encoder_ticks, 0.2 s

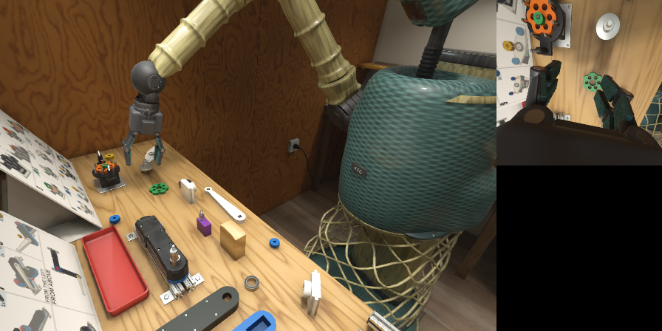R joints 147 10 7 99 -22 -40 101, 812 -248 111, 20 -3 -98, -98 -7 -20, 70. Torso joints 455. Base. Camera 814 501 485, -37 -79 -49, -92 40 4
3725,2161,2129,3169,1802,1598,3196,70,455,0,0,2048

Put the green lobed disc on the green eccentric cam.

3695,2161,2140,3167,1822,1541,3223,70,455,0,0,2048
